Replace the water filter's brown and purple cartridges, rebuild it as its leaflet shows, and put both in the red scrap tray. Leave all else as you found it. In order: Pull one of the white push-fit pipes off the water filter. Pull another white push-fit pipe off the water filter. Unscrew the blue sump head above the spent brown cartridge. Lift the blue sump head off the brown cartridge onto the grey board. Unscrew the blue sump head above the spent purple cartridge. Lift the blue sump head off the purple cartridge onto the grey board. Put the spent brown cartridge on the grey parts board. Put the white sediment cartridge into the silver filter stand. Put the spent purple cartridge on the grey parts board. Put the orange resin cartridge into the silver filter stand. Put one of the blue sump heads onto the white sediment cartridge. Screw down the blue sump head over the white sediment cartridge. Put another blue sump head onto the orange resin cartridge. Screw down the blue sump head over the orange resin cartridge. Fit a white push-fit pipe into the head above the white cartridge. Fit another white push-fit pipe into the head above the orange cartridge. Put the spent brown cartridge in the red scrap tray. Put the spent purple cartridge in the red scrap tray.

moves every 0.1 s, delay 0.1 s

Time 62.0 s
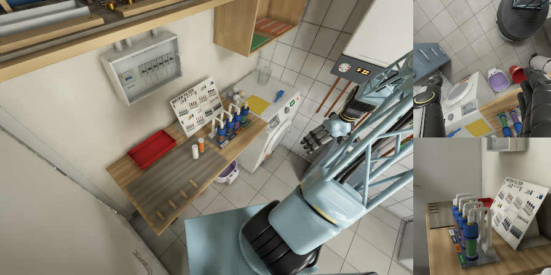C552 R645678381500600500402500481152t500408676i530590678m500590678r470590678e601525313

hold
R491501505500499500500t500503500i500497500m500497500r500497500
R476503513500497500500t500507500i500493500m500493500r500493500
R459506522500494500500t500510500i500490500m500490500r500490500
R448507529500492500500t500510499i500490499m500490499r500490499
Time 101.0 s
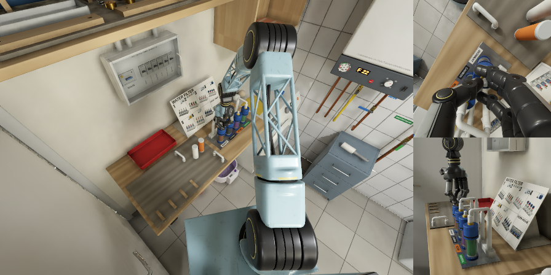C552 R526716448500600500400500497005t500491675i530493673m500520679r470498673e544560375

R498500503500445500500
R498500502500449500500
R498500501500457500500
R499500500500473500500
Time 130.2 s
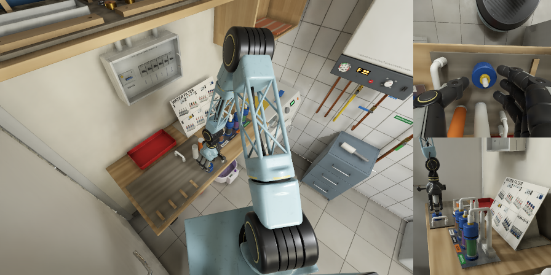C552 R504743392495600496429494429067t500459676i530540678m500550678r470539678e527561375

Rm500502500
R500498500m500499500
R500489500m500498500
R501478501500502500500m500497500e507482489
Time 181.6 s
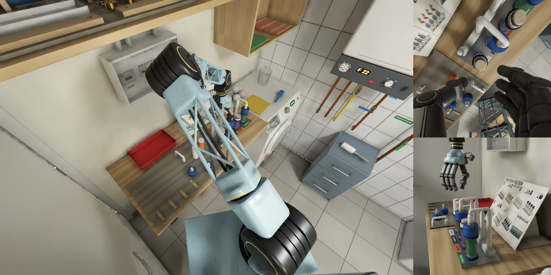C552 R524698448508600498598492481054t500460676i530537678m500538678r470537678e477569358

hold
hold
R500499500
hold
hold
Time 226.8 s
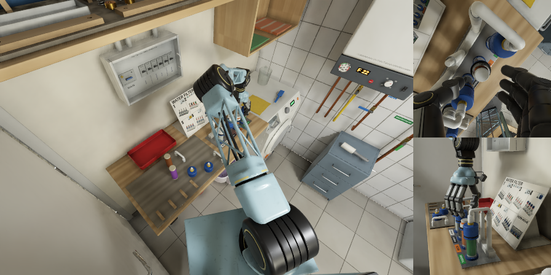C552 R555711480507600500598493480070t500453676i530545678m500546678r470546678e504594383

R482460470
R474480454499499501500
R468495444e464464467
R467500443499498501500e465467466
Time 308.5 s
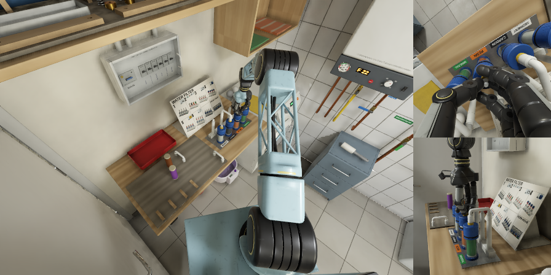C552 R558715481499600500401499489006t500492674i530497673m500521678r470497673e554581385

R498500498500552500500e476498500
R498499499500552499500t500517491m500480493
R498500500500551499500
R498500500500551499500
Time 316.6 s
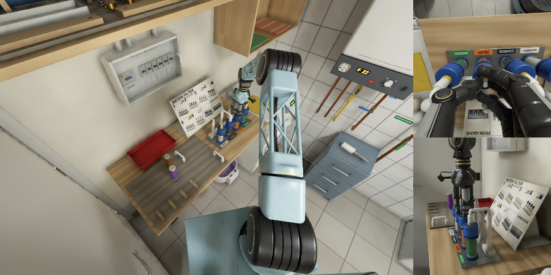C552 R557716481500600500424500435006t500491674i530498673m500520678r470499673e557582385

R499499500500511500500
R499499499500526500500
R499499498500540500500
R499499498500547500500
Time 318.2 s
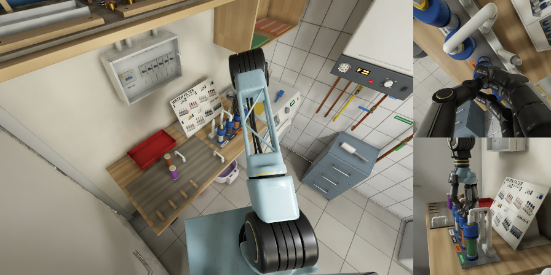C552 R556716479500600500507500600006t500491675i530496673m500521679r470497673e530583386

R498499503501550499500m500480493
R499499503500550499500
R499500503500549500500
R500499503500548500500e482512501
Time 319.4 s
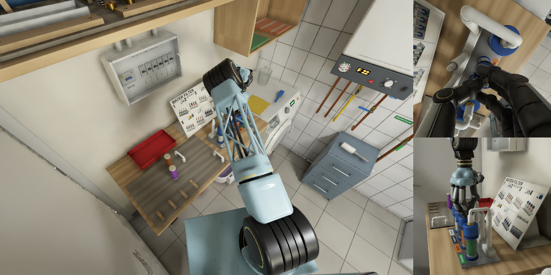C552 R554716481500600500591500458006t500492675i530496673m500521679r470497673e513594386

R502499501500544500500
R502499500500534500500
R501499499500518500500
hold
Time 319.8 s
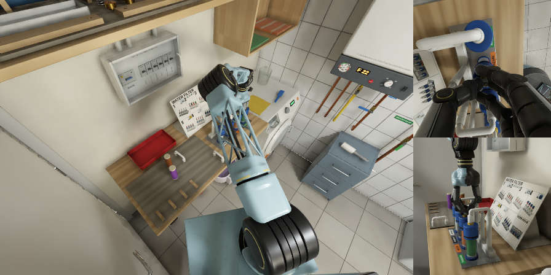C552 R555717482500600500552500415006t500492674i530495673m500521679r470496673e509599387

hold
R500499498500496500500t500514494m500482494
R500499498500490500500t500506498m500493498
R500499498500478500500t500500499m500501500e501496499
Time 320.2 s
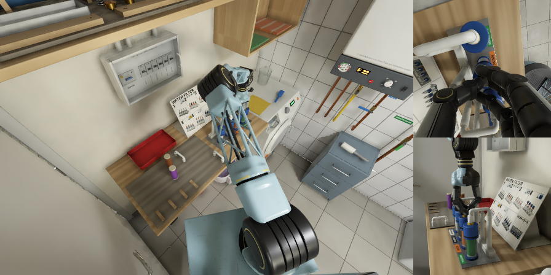C552 R555716482500600500551500414006t500491675i530495673m500521679r470496673e509599386

R500499497500467500500t500500499i500501500r500501500
R500500497500459500500t500500499i500502500m500501500r500502500e515483500
R500500497500455501500t500500499m500501500
R500499497500452501500t500499499i500503500m500503499r500503500
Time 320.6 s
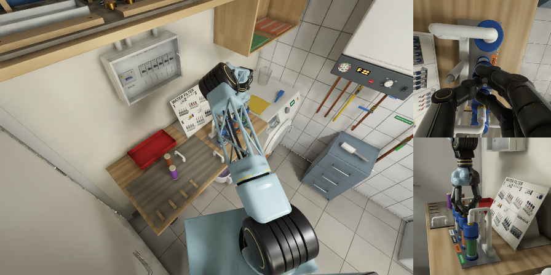C552 R555716481500600500579500439010t500489675i530496673m500522679r470497673e512596386

R500500497500452500500t500494500i500511502m500505500r500511502
R500499498500453500500t500489500i500519504m500508500r500519504
R501499498500453500500t500487500i500519504r500519504
R502499498500453500500t500492501i500514503m500503500r500513503
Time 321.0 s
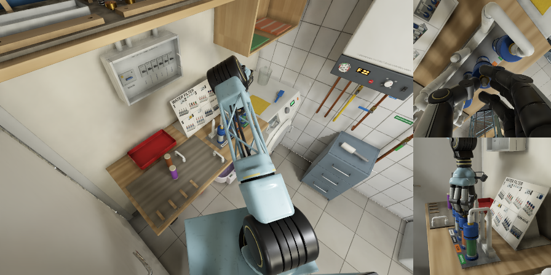C552 R555716481500600500600500509024t500481675i530510676m500528679r470511676e520589386

R501500498499453500500t500497501m500499500r500507502
R500500498499452500500i500504501m500497499
R501500499500452500500m500497499r500502500e516492500
R502499499500451501500m500497500
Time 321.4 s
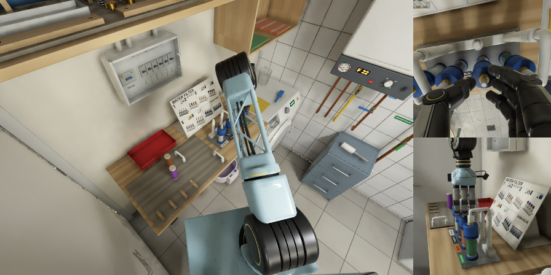C552 R555717480500600500572500569029t500476676i530520678m500528678r470520678e526585386

R502499499500451501500m500497500r500501500
R502499500500452500500m500497500e516494500
R502500500500452500500m500497500
R501500500500451500500m500497500
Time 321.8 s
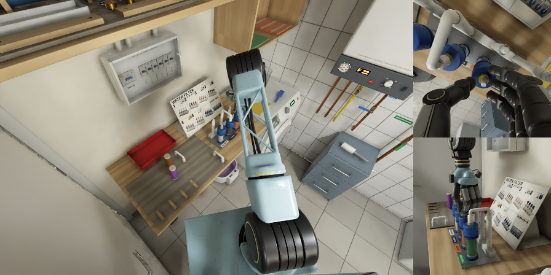C552 R556716480500600500513500599026t500476676i530521678m500525678r470521678e533583386

R501500501500450500500m500497500
R502500501499449500500
R501500500499449500500
R501500501500449500500
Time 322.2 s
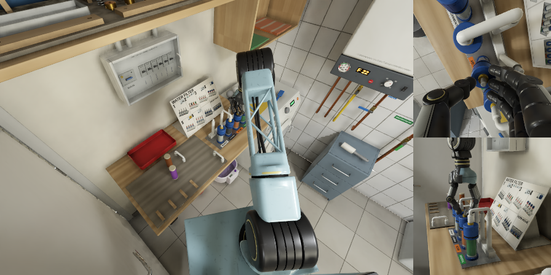C552 R556716480500600500452500588023t500476676i530521678m500522678r470521678e539582386

R501500501500450501500e518499499
R501499501500450501500
R500500501500449500500
R500500501500449500500
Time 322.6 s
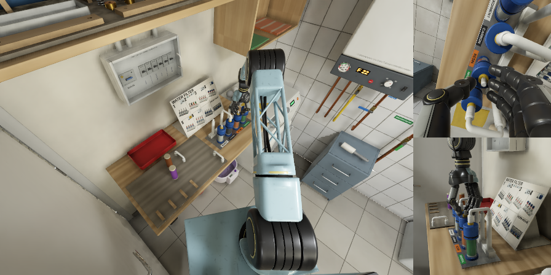C552 R557716480500600500406500535022t500476676i530521678m500522678r470521678e547581386

R500500501500449500500
R500500501500450500500
R499500500500454500500
R499500500500460500500
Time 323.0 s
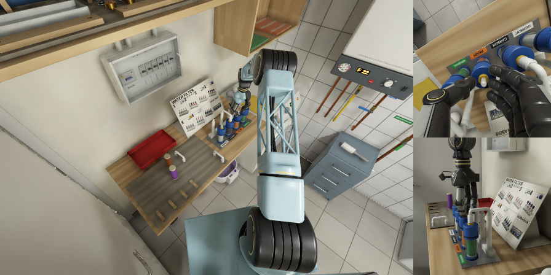C552 R557716481500600500410500457022t500476676i530521678m500522678r470521678e557582385

R499500500500474500500
R500500500
hold
hold
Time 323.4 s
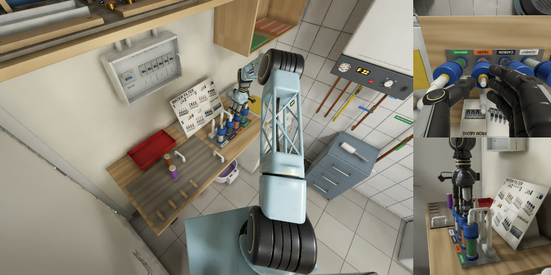C552 R557716481500600500427500432022t500476676i530521678m500522678r470521678e559582385

Rt500504500i500497500m500497500r500497500
Rt500505500i500496500m500495500r500495500
Rt500505500i500495500m500495500
Rt500505500i500495500m500495500r500495500
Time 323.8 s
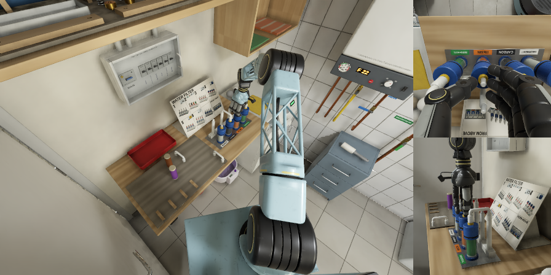C552 R557716481500600500427500432016t500479676i530518678m500519678r470518678e560582385

Rt500505500i500495500m500499500r500495500
Rt500505500i500495500r500495500
Rt500505500i500495500r500495500
Rt500501500i500495500r500495500
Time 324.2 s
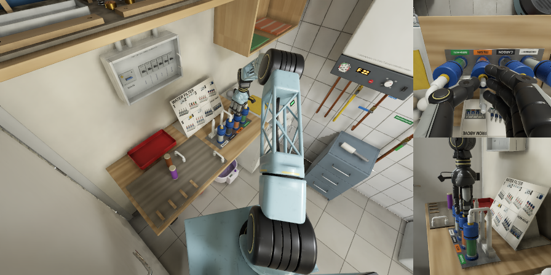C552 R557716481500600500426500432010t500485676i530512678m500518679r470513678e560582385

R501500500i500495500r500495500
R502500501t500508496i500497498m500494498r500497498
R502500502t500517492i500494496m500490496r500494496
Rt500524488i500491495m500485494r500491495
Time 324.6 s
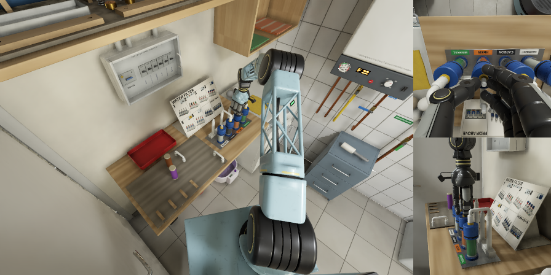C552 R557716481500600500426500432008t500487675i530507677m500518679r470507677e560582385

R501500501500507500500m500484494
R501499499500521500500t500519490m500482493
R500499498500535500500t500518491m500480493
R500499498500545500500m500479493
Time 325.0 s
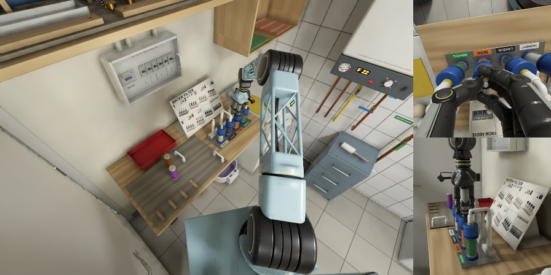C552 R558716481500600500412500453006t500491674i530499673m500520679r470499673e558582385

R500499498500550500500i500499500r500499500e478496500
R499500498500551499500
R498500498500551499500
R498500498500551499500
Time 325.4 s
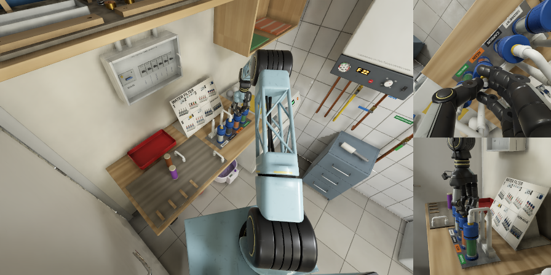C552 R558716480499600500402500522006t500491674i530498673m500521679r470498673e550581386

R498500498500551500500i500499500m500478492r500499500
R498500499500551499500
R498500500500551499500
R498500500500551499500
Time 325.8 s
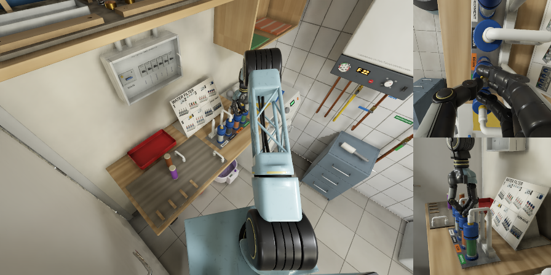C552 R557716479499600500434500575006t500491674i530498673m500520679r470498673e544581386

R498500500500551499500
R498500501500551499500
R498500501500550500500e475507501
R498500502500550500500
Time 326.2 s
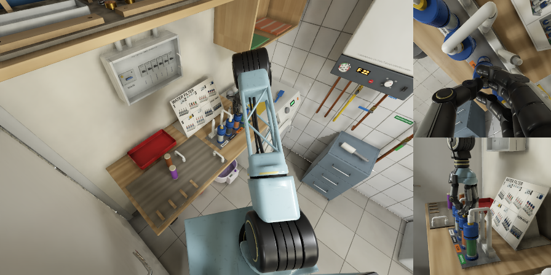C552 R556717479499600500508500600006t500491674i530497673m500520679r470498673e533583386

R499500502500549499500
R499500502500549499500
R500500502500549499500
R500500503500549500500
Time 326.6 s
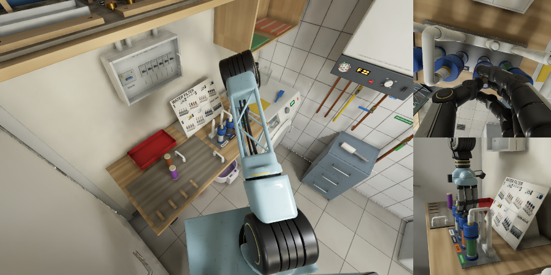C552 R555717479500600500570500571006t500491674i530497673m500520679r470498673e525586386

R501500503500548500500t500518491m500477491
R501499502500547500500
R501500502500547499500
R502500502500547499500
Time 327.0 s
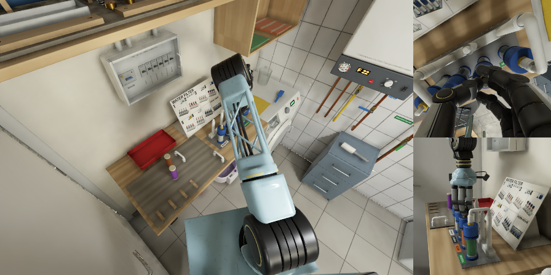C552 R554717480499600500598501521006t500491675i530497673m500520679r470498673e520589386

R502499502500547500500
R502500502500547500500
R503500501500547500500e488513501
R503499501500546500500e483516500
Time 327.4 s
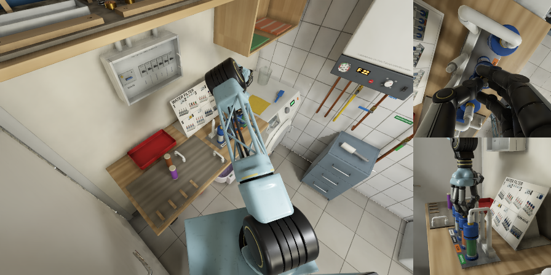C552 R554717481500600500590500456006t500491675i530497673m500520679r470497673e516593386

R503500500500543500500
R502500500500535500500
R502499499500520500500
hold
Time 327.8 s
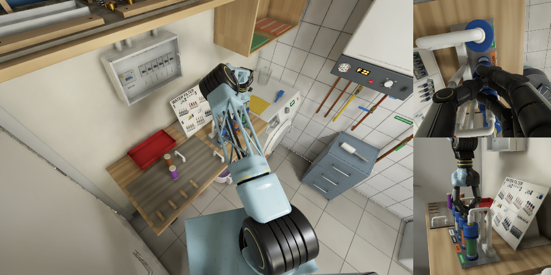C552 R555717482499600500554500416005t500492675i530497673m500520679r470497673e511598387

Rm500476491r500499500
hold
Rt500515493m500481493
Rt500506497m500491497
Rt500499500m500499500r500501500
R501500499i500501500m500501500r500502500
Ri500502500
Rt500500499m500501499r500502500
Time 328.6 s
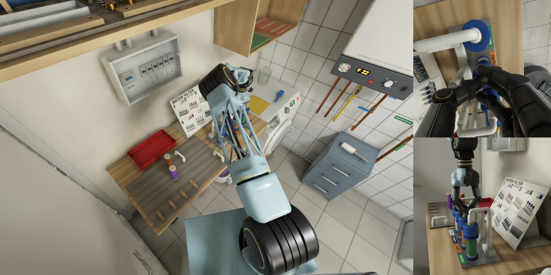C552 R555717482500600500552500415010t500489675i530498673m500522679r470498673e510599387

Rt500499499i500503500m500502499r500503500
Rt500493500i500509502m500506500r500510502
Rt500487500i500517504m500507500r500517504
Rt500484500i500520504m500509499r500520504
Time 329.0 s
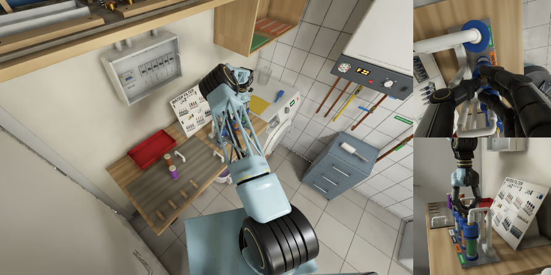C552 R555717482500600500552500415020t500483675i530507675m500527679r470508675e510599387

Rt500486500i500519503m500509499r500519503
Rt500488501i500516502m500510500r500516502
Rt500489501i500515501m500511500r500514501
Rt500489500i500513500m500511500r500513500
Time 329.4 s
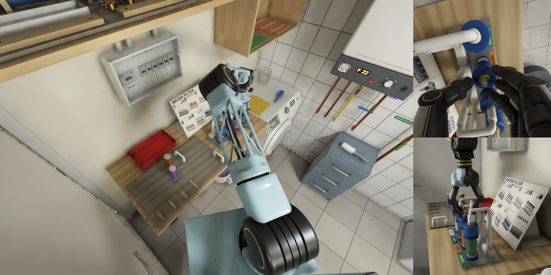C552 R555717482500600500553500415044t500469676i530527678m500537678r470527678e510599387

Rt500488500i500513500m500511500r500513500
Rt500490500i500510500m500509500r500511500
Rm500505500
Rm500501500r500503500
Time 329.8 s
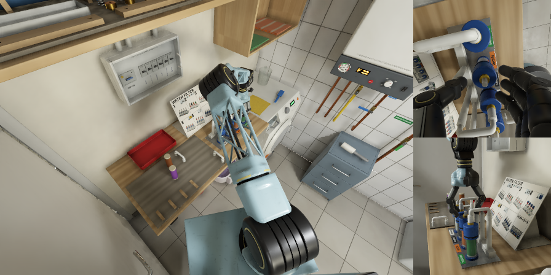C552 R555717482500600500553500415069t500457676i530541678m500549678r470542678e510599387

Rm500499500
R501504498m500498500
R503509495m500497500
R503516495500501500500m500497500
R502520497m500497500
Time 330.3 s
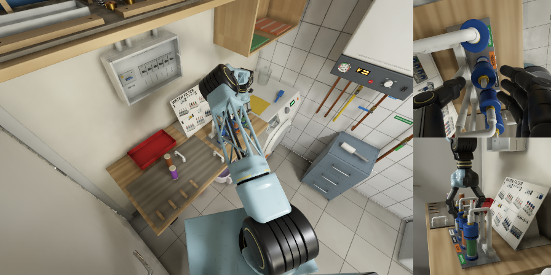C552 R555719481500600500553500415070t500455676i530543678m500548678r470543678e510599387

R500517499m500497500
Rm500497500
hold
hold
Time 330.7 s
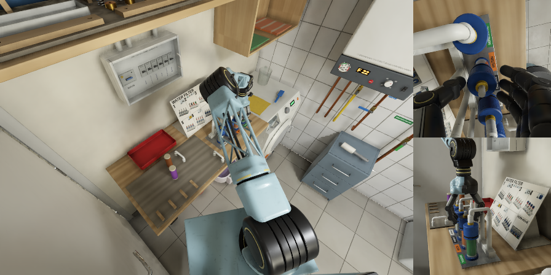C552 R556725480499600500552500414066t500455676i530543678m500545678r470543678e511602387

hold
Rt500503500i500497500m500497500r500497500
Rt500506500i500494500m500494500r500494500
Rt500510500i500491500m500491500r500491500
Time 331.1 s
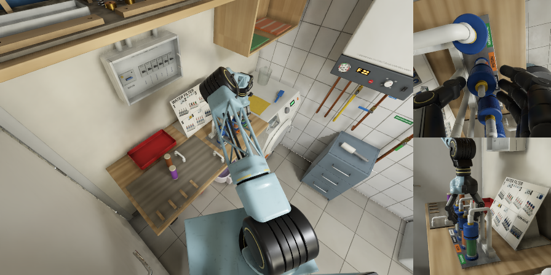C552 R556725480500600500552500414061t500457676i530541678m500541678r470541678e511602388

Rt500511500i500489500m500489500r500489500
Rt500501500i500500499m500499500r500500499
Rt500507498i500500499m500497499r500500499
Rt500516496i500497499m500492498r500497499
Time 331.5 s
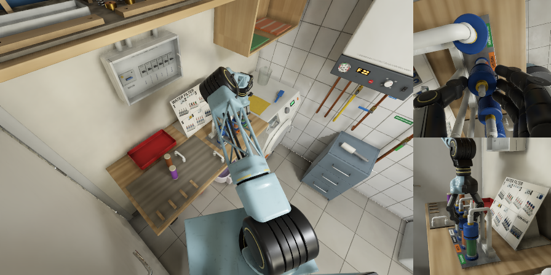C552 R556725480500600500552500414055t500460676i530534678m500538679r470534678e511602388

Rt500522493i500492498m500489497r500492498
R501500499t500520494
Rt500522494i500493499m500484497r500493499
R502499499500502500500t500521495
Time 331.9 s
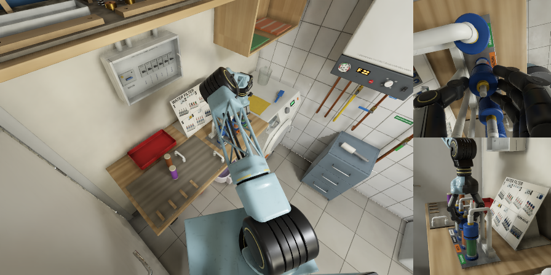C552 R555725481500600500552500415052t500463675i530527676m500539678r470527676e511602387

R502499499500505500500i500496500m500483497
R502499498500509500500m500482497r500498500
R502500498500512500500
R502500498500514500500e495504499
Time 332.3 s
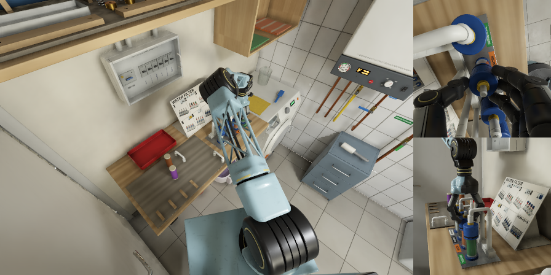C552 R555725481500600500543500410052t500463676i530526676m500539678r470525676e510603388

R502500498500515500500t500521494
R502500498500515500500
R502500498500513500500
R502500498500511500500
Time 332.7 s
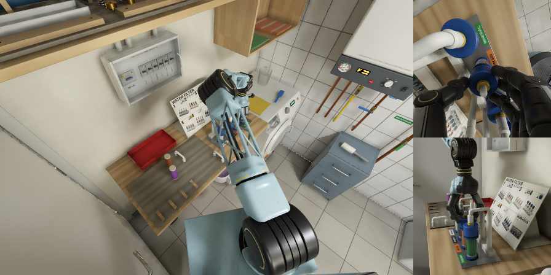C552 R555725481500600500527500404052t500463676i530525676m500539678r470524676e509605387

hold
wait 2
Rt500513497i500499500m500489498
Rt500502500i500500499m500498500r500499500
Rt500499500i500501500m500501500r500501500
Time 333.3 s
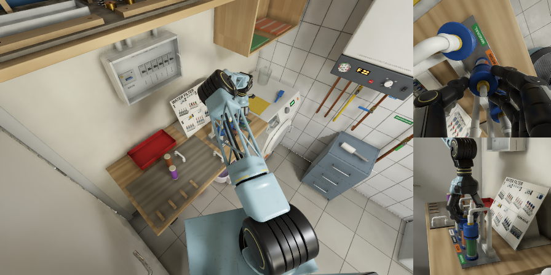C552 R556725481500600500523500403053t500463676i530524676m500539679r470525676e509605388

hold
Rt500500499i500502501m500501500r500502500
Ri500503500m500502500r500502500
Rt500498500i500505500m500505500r500505500
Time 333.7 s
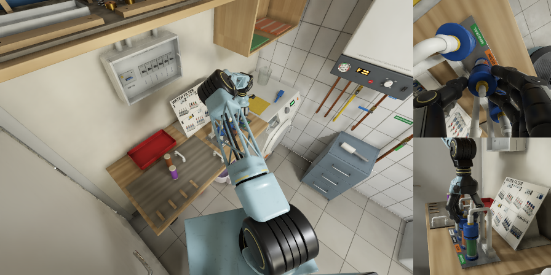C552 R556725481500600500522500402057t500460676i530525676m500540679r470526676e509605388

Rt500494500i500513501m500507500r500512501
Rt500492500i500515502r500515502
hold
Rt500498500i500507501m500500499r500507501
